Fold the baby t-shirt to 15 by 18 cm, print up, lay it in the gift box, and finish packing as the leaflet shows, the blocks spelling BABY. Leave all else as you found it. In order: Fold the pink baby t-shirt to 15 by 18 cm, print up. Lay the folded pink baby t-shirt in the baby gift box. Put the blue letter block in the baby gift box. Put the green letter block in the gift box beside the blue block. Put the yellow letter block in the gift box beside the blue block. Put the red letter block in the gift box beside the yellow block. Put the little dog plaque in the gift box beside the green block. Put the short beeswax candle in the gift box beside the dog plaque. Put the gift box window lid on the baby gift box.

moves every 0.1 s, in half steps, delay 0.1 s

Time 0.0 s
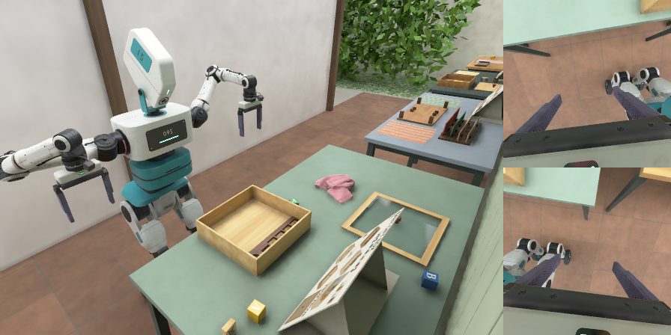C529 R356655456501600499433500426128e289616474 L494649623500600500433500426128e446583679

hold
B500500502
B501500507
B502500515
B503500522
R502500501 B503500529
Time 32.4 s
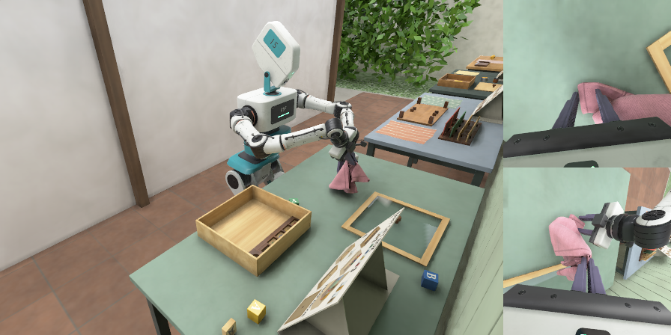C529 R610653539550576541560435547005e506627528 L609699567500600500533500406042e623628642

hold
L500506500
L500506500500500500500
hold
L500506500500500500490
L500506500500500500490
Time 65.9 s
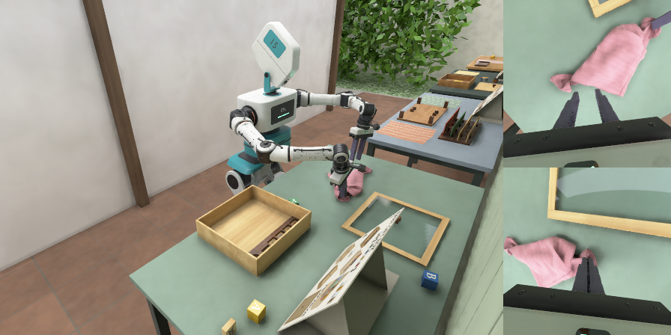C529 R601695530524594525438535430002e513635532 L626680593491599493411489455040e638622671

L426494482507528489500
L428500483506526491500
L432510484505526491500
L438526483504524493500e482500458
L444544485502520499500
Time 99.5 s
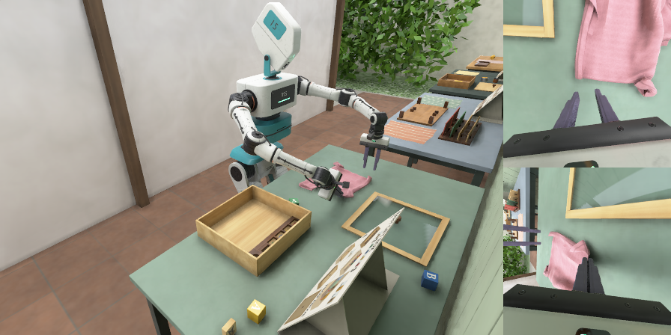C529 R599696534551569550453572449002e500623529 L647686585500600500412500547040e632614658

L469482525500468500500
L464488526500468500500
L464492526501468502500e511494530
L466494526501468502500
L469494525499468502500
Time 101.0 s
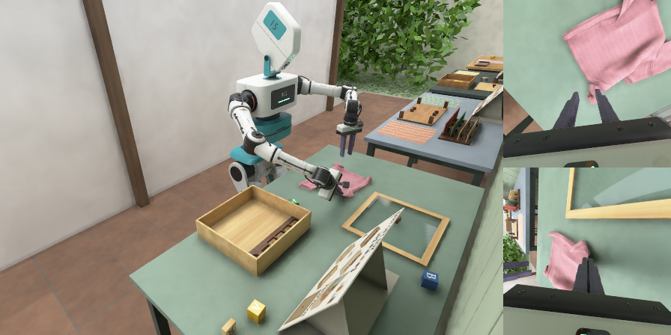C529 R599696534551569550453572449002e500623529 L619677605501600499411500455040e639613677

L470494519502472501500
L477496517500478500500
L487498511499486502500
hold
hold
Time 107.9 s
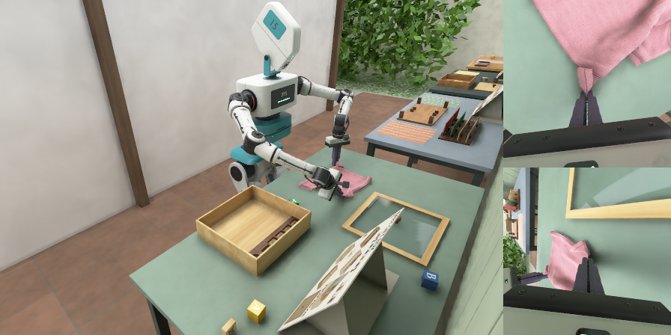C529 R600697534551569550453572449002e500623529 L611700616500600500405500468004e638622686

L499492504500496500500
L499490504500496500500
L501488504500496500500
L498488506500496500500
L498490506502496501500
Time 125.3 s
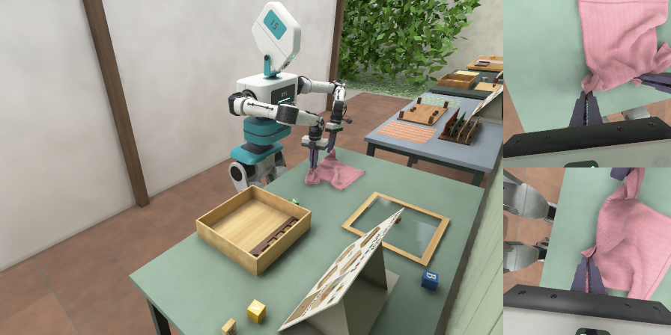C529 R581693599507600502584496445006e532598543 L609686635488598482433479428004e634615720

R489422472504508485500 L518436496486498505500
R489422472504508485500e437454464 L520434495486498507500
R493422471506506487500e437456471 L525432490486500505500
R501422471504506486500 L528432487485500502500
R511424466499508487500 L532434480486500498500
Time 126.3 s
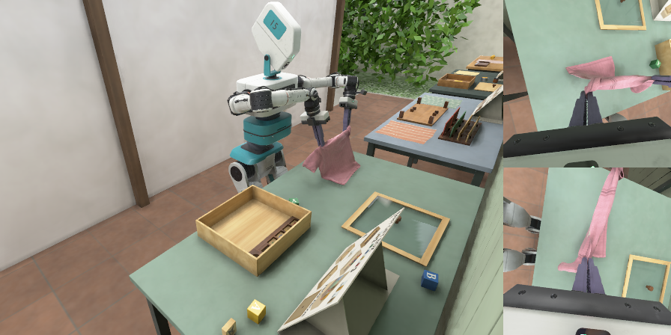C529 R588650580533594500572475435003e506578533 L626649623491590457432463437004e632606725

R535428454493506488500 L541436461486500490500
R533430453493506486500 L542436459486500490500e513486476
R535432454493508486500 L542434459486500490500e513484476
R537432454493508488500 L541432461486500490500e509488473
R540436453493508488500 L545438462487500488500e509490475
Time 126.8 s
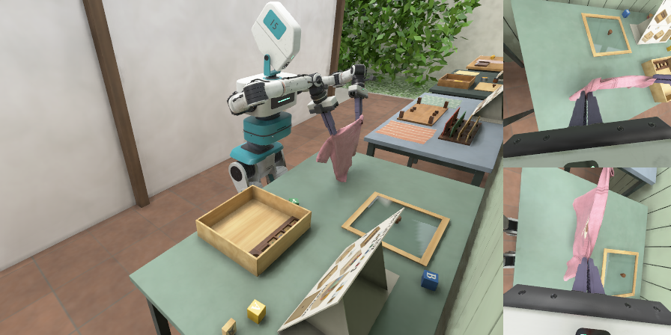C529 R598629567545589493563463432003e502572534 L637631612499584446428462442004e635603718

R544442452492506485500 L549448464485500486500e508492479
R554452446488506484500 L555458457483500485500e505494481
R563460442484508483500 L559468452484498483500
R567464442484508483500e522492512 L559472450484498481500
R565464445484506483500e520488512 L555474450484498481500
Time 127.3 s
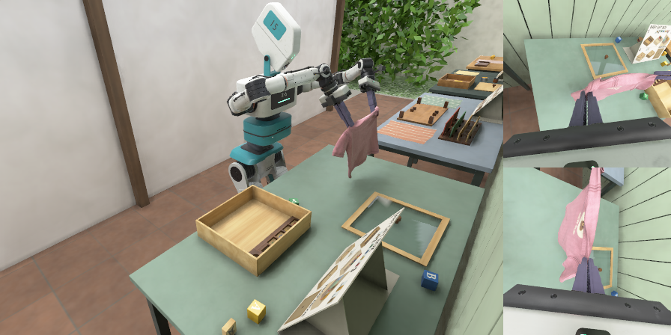C529 R613616552556580481553447434003e505570536 L652619600510575435422465448004e638601710

R549470455486506484500 L543480462487498486500
R534478468489504489500 L532486473490500489500
R517488482 L518492486493500494500
hold
R500502500
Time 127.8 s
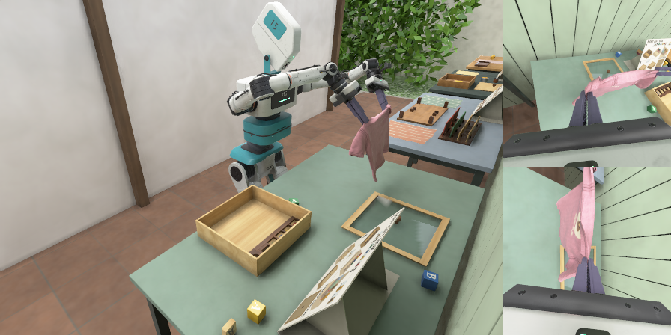C529 R621610545562574473547438437003e508569538 L659616593516569429420467450004e638602707

hold
hold
hold
hold
hold
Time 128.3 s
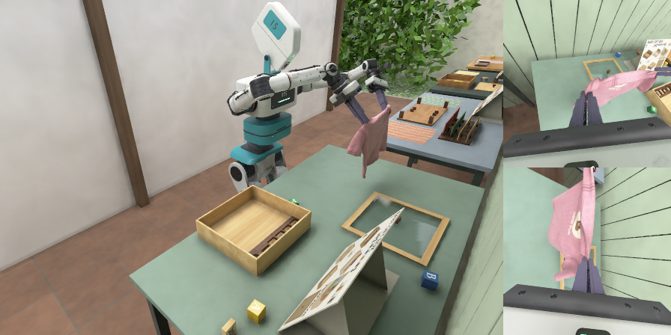C529 R621610545562574473547438437003e508569538 L659616593516569429420467450004e638602707

hold
hold
hold
hold
hold
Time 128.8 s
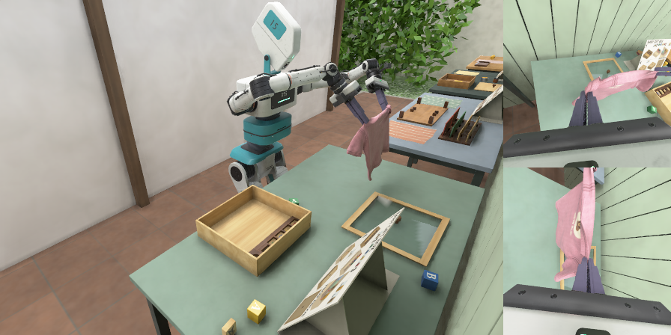C529 R621611545562574473547438437003e508569538 L659616593516569429420467450004e638602707

L500500500
hold
hold
hold
hold
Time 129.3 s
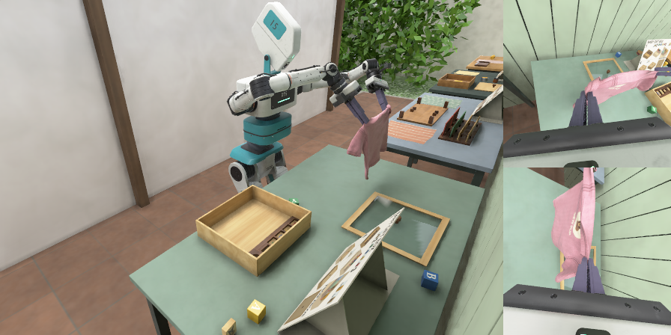C529 R621611545562574473547438437003e508569538 L659616593516569429420467450004e638602707

hold
hold
hold
hold
hold
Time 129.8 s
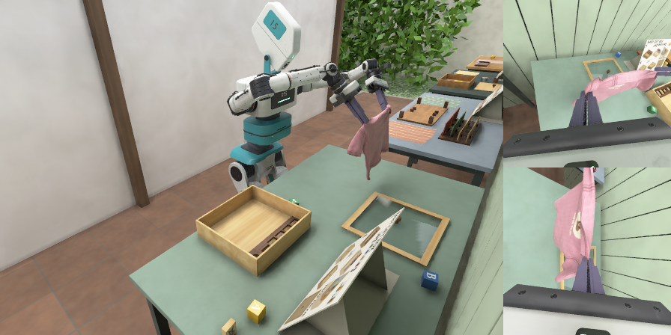C529 R621611545562574473547438437003e508569538 L659616593516569429420467450004e638602707

hold
hold
hold
hold
hold
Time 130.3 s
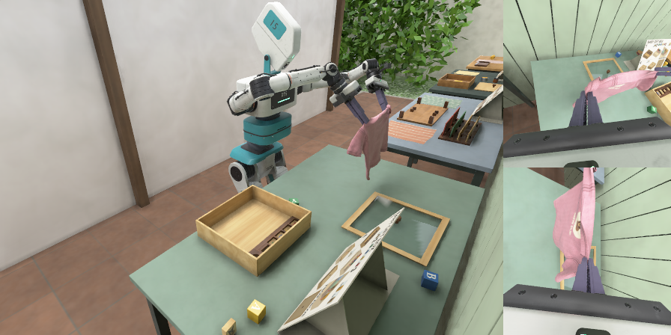C529 R621611545562574473547438437003e508569538 L659616593516569429420467450004e638602707

hold
hold
L496510499501500496500
L491522495503502495500
L486534490504504493500
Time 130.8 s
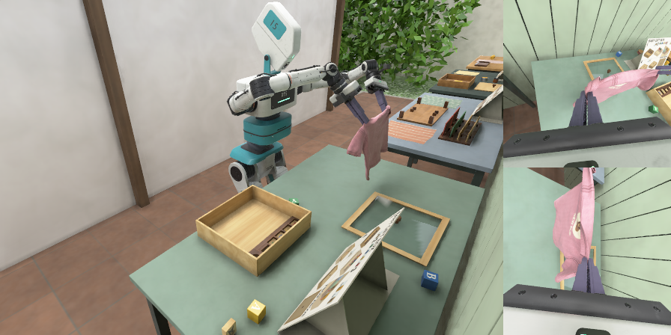C529 R621611545562574473547438437003e508569538 L658619593517570430419470450004e638602707

L483544485505504491500
L481550485505504491500
L483548485505506491500
L487540486505506491500
L490528489504504493500
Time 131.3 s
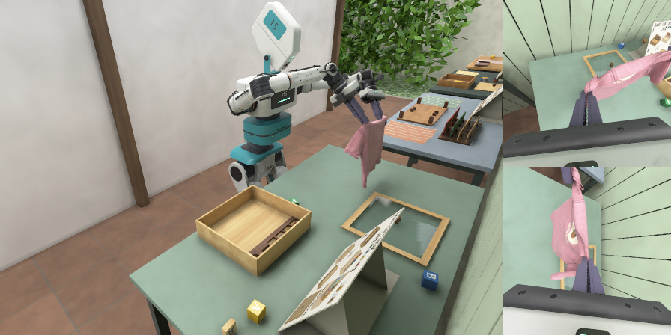C529 R621611545561574473547438437003e508569538 L654632588520571433414480453004e639606705

L495514495
hold
hold
hold
hold
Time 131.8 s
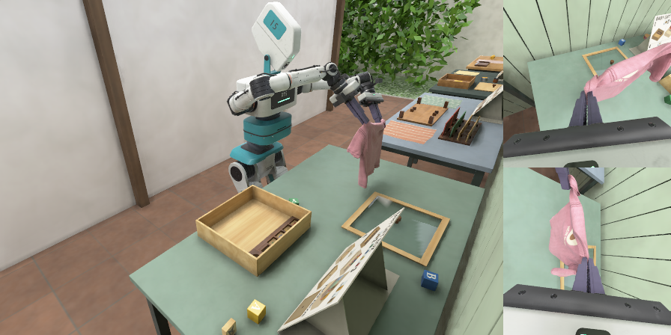C529 R621611545562574473547438437003e508569538 L653633588521571433414481453004e639606705

hold
hold
hold
hold
hold
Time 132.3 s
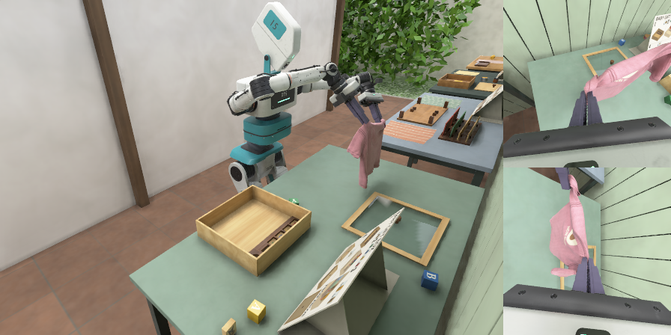C529 R621611545562574473547438437003e508569538 L654633588521571433414481453004e639606705

hold
hold
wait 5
L498500499500500500521
hold
hold
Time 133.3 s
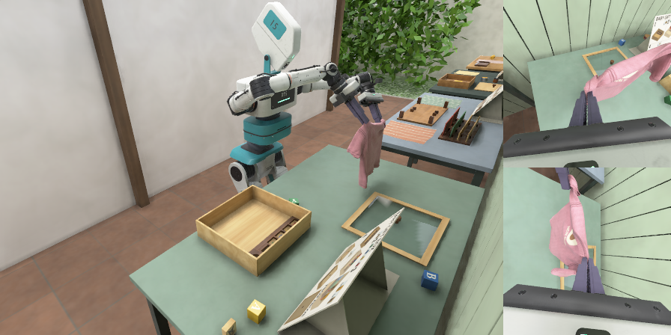C529 R621611545562574473547438437003e508569538 L653633588521571433414481453004e639606705

hold
hold
hold
L499498504501500498511
L495494511502498492500
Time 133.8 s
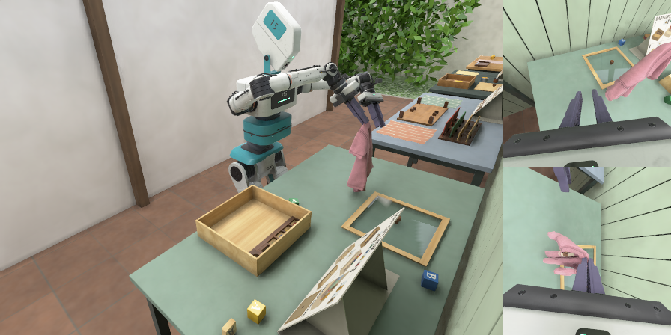C529 R621611545561574473547438437003e508569538 L653633588521571433414481453036e639606705

L488488520502496484500
L488488522503494474500
L490490520503496468500
L490490514504506468500
L490492508506518471500
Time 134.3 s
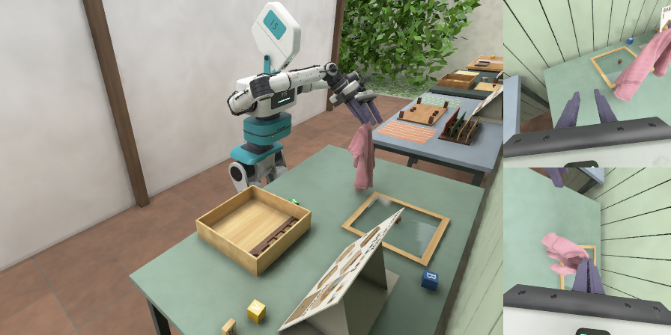C529 R621611545562574473547438437003e508569538 L651630593539565435412504452036e638605708

L491496504505522472500
L489498503505522472500
L487496503505522472500
L485498502505522472500
L484498500505522472500
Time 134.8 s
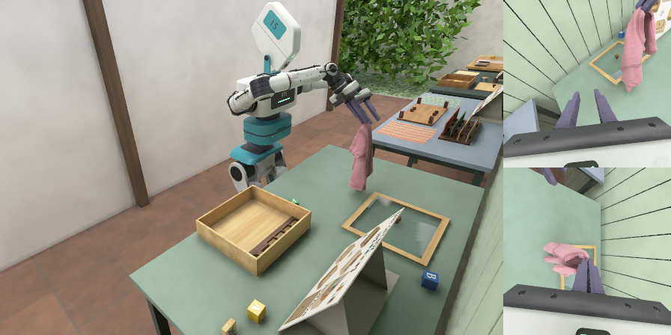C529 R621611545562574473547438437003e508569538 L648629595541558430409531472036e637605713

L482500497505522472500
L483502495505522472500
L483502495505522472500
L481500495505522472500
L483500495505522472500
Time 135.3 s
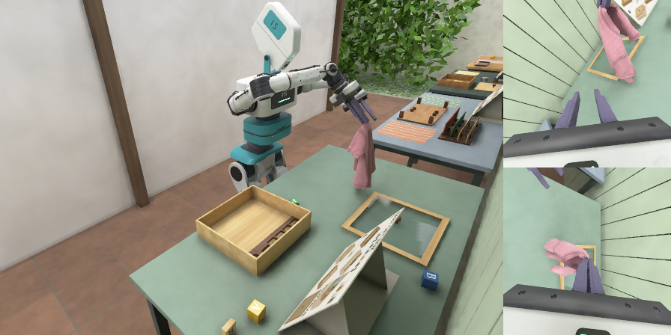C529 R621611545562574473547438437003e508569538 L643630594540550424417556494036e636606716

L487502494505522472500
L489502495505522472500
L486502496505524472500
L486502496505524472500e494490515
L489500495505522472500e495490511
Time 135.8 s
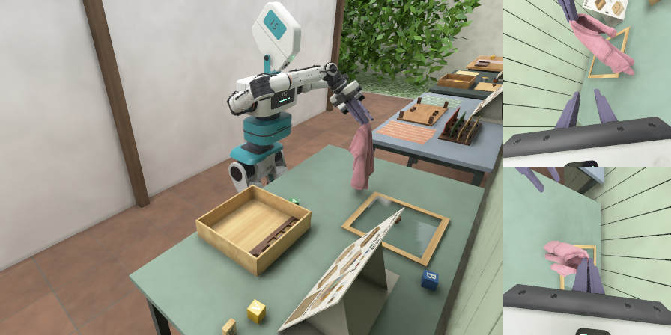C529 R621611545562574473547438437003e508569538 L640630593535544418437576514036e634606720

L487498494505522472500e495500509
L486500496505522472500
L486500496505522472500
L486502496505522472500
L486502496505522472500
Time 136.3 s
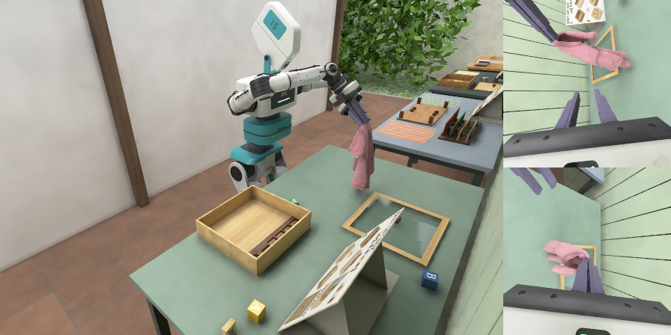C529 R621611545562574473547438437003e508569538 L637630591529540413464589529036e633606722

L486502496505522472500
L486502496505522474500
L490502497504516478500
L495502497502510484500
L495500497502506494500
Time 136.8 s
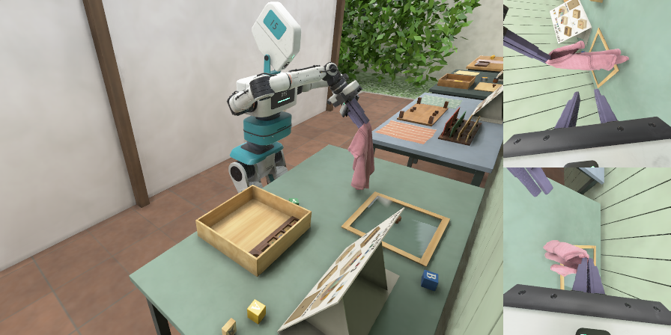C529 R621611545562574473547438437003e508569538 L634630590523538410490593536036e633605724

L498500499
hold
L500500500500500500500
L500500500
hold
L500500500499500502503
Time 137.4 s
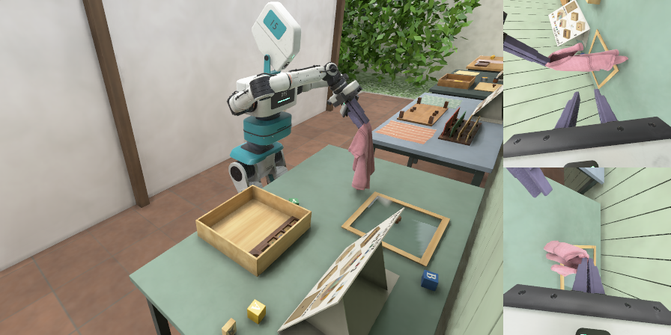C529 R621611545562574473547438437003e508569538 L634631590522538410491592537036e633605724

L497502497497496505500
L492504492491490510500
L487506486488484515495
R500500500501500498500 L486506484484480521500
L484506483484478523500
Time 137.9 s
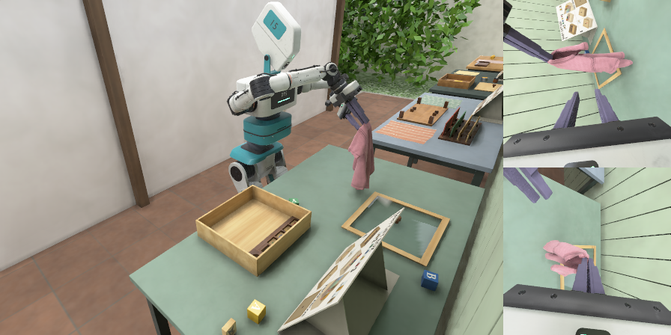C529 R621611545562574473546438437003e508569538 L631632587528533410476593527039e634610720

L485506486484478523505
L485506486483478524515
L485508486483478524500e509534453
L483508485482478522497e508536448
L483508485482478522500
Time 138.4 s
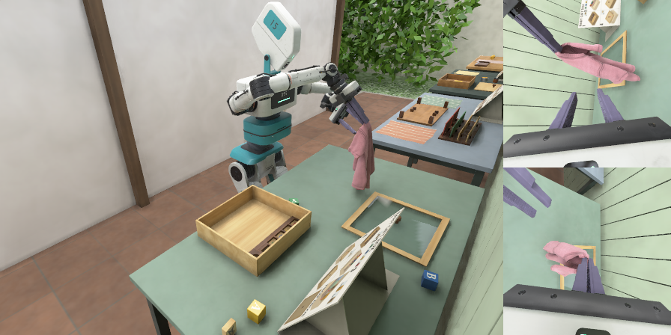C529 R621611545562574473546438437003e508569538 L627634583540526412452588504050e637620707

L485508486484480523500
L485508486484480523500
L485508486484478523500
L485510486484478523500
L483510485484478523500
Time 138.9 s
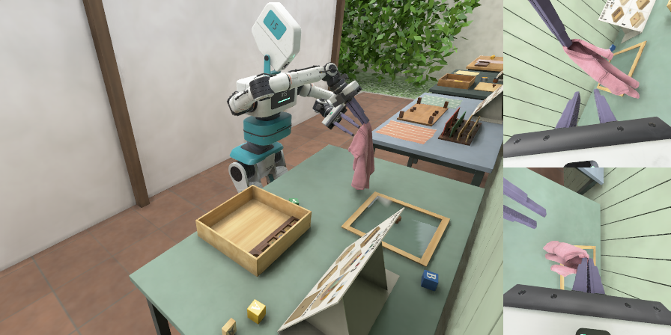C529 R621611545562574473546438437003e508569538 L622637579552522418435573479034e635632690

L483510485484478523500
L484510483484478523500
L484510481484480523500
L484512481484480523500
L487512480484478523500e464530441
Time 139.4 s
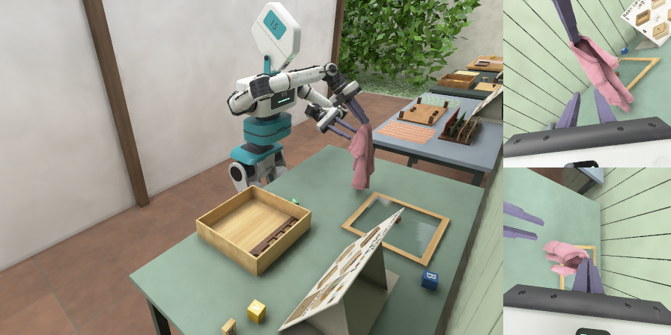C529 R621611545562574473546438437003e508569538 L617639574563522426428552454034e626645673

L487510478484478523500e464524443
L490510477484478523500
L492512475484478523500
L493512473484480523500
L492510469482480520500
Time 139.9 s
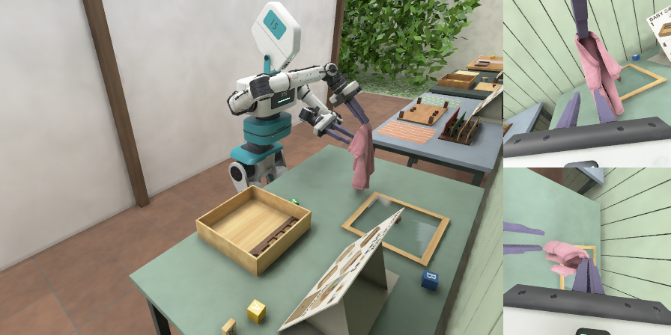C529 R621611545562574473546438437003e508569538 L614643566573527438432525431034e615651659

L492514467484480523500
L492514467484480523500
L494512469484480521500
L497510474487484517500
L498506483491490512500
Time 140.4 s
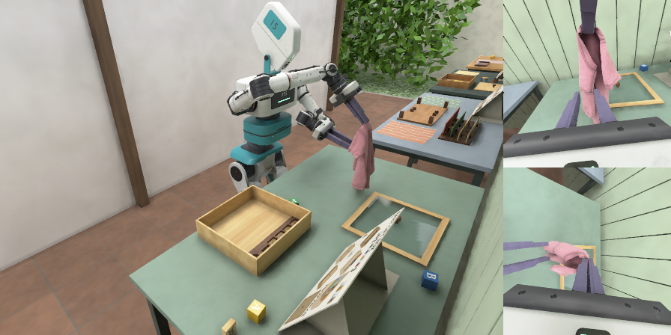C529 R621611545562574473546438437003e508569538 L612646557578533447444502417034e603654647

L498502491
L499500498499498502500
hold
hold
L507502498
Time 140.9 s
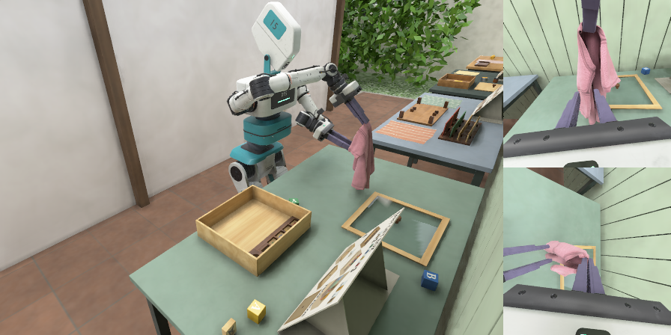C529 R621611545562574473546438437003e508569538 L612646556578534448445500416034e601654646

L512504493498502499500e511496505
L520506489
L525508486
L527508484
L525508484
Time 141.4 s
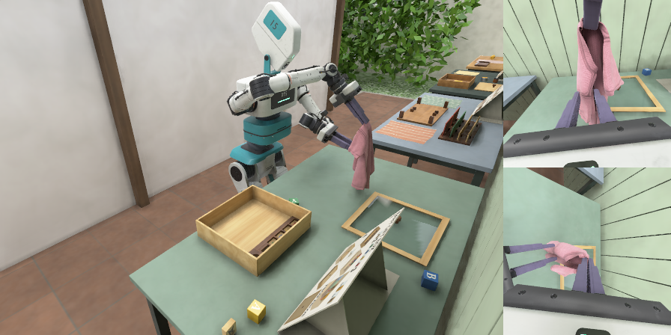C529 R621611545562574473546438437003e508569538 L618648553578534448445500417034e603654647

L520506487
L515504490500502500500
hold
hold
L500500500
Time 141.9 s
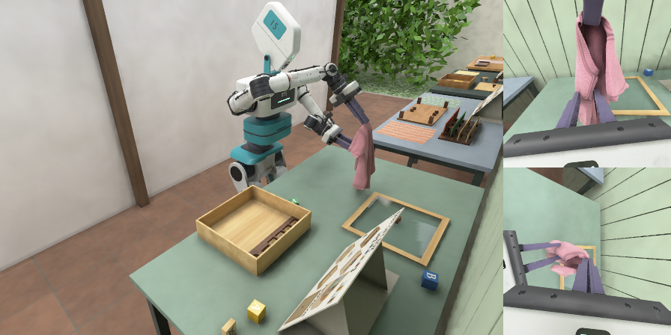C529 R621611545562574473546438437003e508569538 L621648551578534447444500417034e604653647

L500502500500500500490
L500502500500500500490
L500500500500500500490
hold
L500500500500500500490
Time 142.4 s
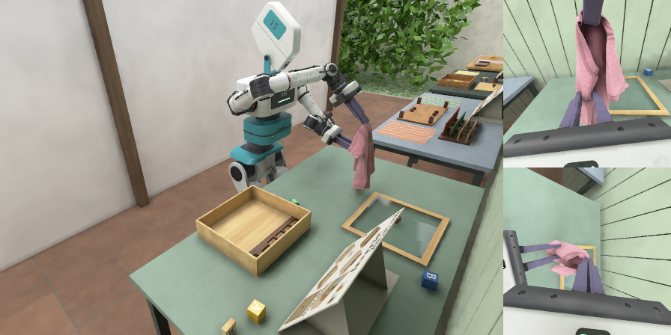C529 R621611545562574473546438437003e508569538 L621649551578534447444500417024e604653648

hold
hold
hold
hold
hold
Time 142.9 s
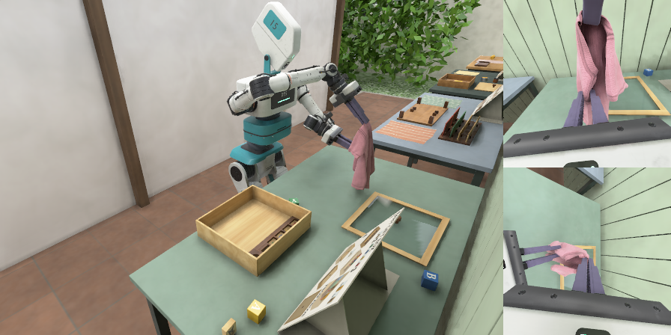C529 R621611545562574473546438437003e508569538 L621649551578534447444500417016e604653648

L500500500500500500492
L500500500500500500492
L500500500500500500495
hold
hold
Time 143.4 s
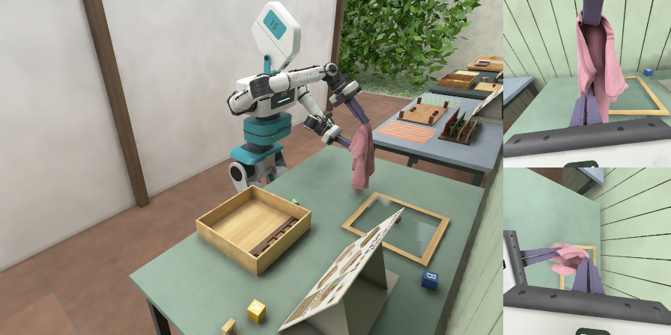C529 R621611545562574473546438437003e508569538 L621649551578534447444500417004e604653648

hold
hold
hold
hold
hold
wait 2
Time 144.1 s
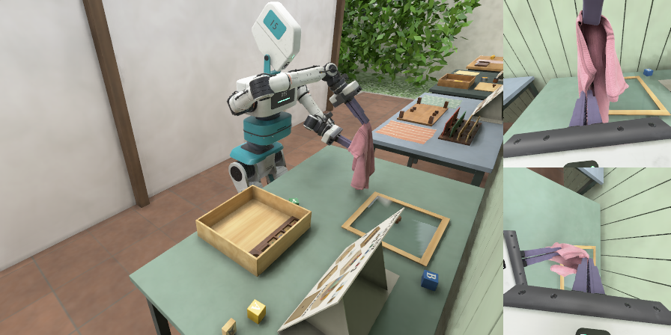C529 R621611545562574473546438437003e508569538 L621649551578534447444500417004e604653648

hold
hold
R501500498499502502500 L505494505505504497500
R501498498497502503500 L512490509511510497500
R500498500497502505500 L519488515519516497500
R498500501498504506500 L523484521524520494500
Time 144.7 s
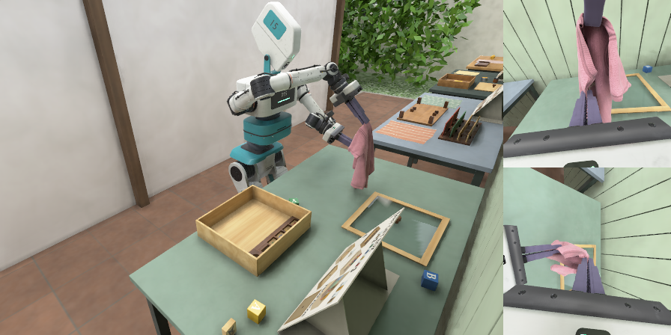C529 R621610545560575471547438437003e509568539 L623647553575537444438508422004e608652650

R498498499498504508500 L525482523527522493500e548474529
R500498500496504507500 L525484523526522495500e546470529
R500498500496504507500 L525482523526522495500
R501498498498504506500 L525482523526522495500
R500500500498504506500 L525482523526522495500
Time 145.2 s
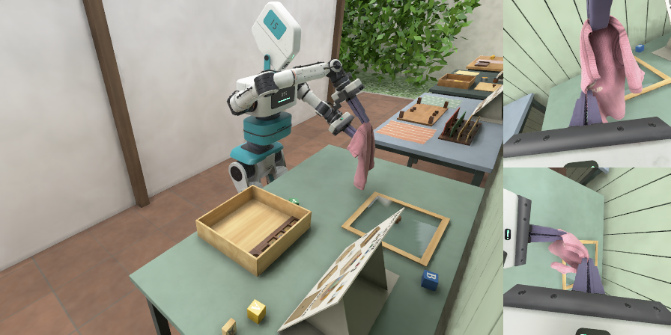C529 R621610544554578468549440436003e513566542 L630642560564547440424529442004e620644658

R498500499496504507500 L523482523527522493500
R498500499496504507500 L523484523527522493500
R499500498498504508500 L525484523526522495500
R501500498498502508500 L521480520526522495500
R500500500496502507500 L520480520526522495500
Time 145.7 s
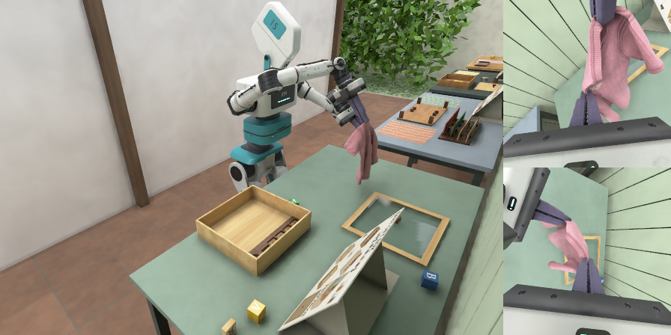C529 R621610544546581464551442436003e517565545 L637637568554560441416547472003e629635664

R500500500498504506500 L518478519526522495500
R500500500501504504500 L518478519527522493500
R501500498501504504500 L516476517527522493500
R499500498499504504500 L515474514526522495500
R498500499499504504500 L513474514524522494500
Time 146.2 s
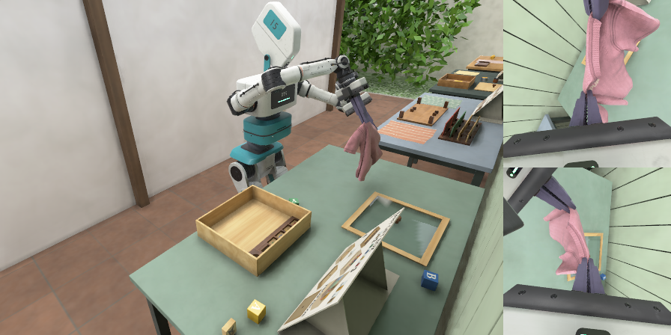C529 R621611544541583462551445435003e521564548 L641631572546570446417555501003e633624666

R498498499501504504500 L512474516524520494500
R498500499500506506500 L512474516527520493500
R498500499498506506500 L513476514527522493500
R501500498499504504500 L513476514526522495500e507446498
R499500498501504504500 L512476516526522495500e509436506
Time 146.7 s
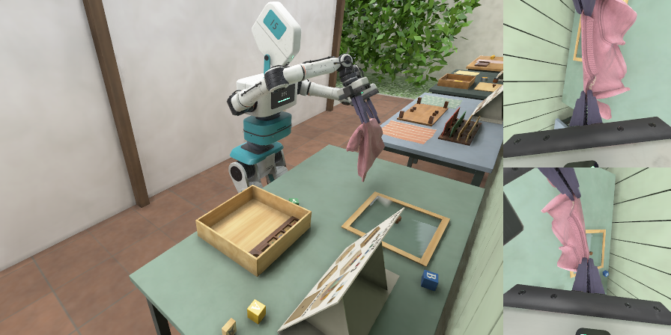C529 R621611544536585461551447432003e524564550 L645623577540580456423556532003e635611664

R497502497500504506500 L514474518527522493500e507436506
R499502498498504506500 L516474519525520492500e501440504
R499502498499504504500e509496513 L512480516520516495500e499452502
R497500495499504504500e504494507 L511486511516512496500e498466501
L506492508
